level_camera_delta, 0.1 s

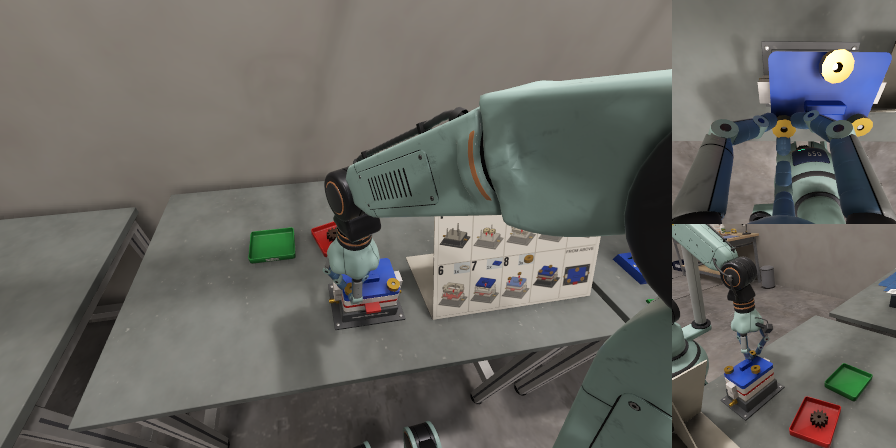R 32 491 311, 1 100 -1, 94 -1 -35, 20, tips 0 -18 146, 15 9 146, -17 9 146. Base. Camera 619, 0 70 71, 100 0 0

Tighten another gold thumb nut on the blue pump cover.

R500500500500531500485t500516491i477491487m522488486 B500500500
